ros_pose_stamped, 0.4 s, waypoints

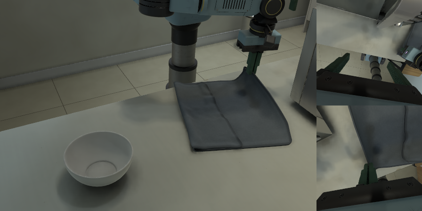R 435 -9 1083, -2 -6 -100, -19 -98 6, 2. L 409 189 1251, 0 0 -100, 0 -100 0, 110. Camera 1168 -666 1621, -74 35 -58, 42 91 0
right_pose: {position: {x: 0.4353, y: -0.0091, z: 1.0829}, orientation: {x: 0.995, y: -0.096, z: -0.005, w: 0.030}}
right_gripper: {position: 0.0024}
left_pose: {position: {x: 0.4091, y: 0.1889, z: 1.2511}, orientation: {x: 1.000, y: 0.000, z: 0.000, w: 0.000}}
left_gripper: {position: 0.1100}

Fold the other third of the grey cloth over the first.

right_pose: {position: {x: 0.4318, y: -0.0392, z: 1.1179}, orientation: {x: 0.994, y: -0.110, z: -0.007, w: 0.024}}
right_gripper: {position: 0.0000}
left_pose: {position: {x: 0.4088, y: 0.1886, z: 1.2511}, orientation: {x: 1.000, y: 0.000, z: 0.000, w: 0.000}}
